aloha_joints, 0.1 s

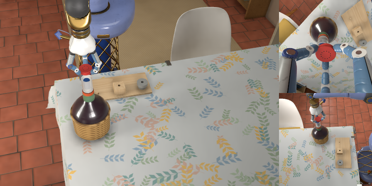R joints 3 44 -1 58 1 78 -124, 643 -33 325, -1 0 -100, -51 86 1, 40, tips 0 -27 146, 24 14 145, -25 14 146. Torso joints 587. Camera 1500 37 1084, -69 10 -72, 11 99 3
[0.047, 0.771, -0.022, 1.009, 0.019, 1.368, -2.167, 0.28, 0.000, -0.027, 0.146, 0.024, 0.014, 0.145, -0.025, 0.014, 0.146, 0.587]

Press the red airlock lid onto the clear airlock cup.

[0.047, 0.808, -0.020, 0.973, 0.018, 1.360, -2.165, 0.17, 0.000, -0.007, 0.137, -0.002, 0.001, 0.132, 0.002, 0.001, 0.132, 0.587]
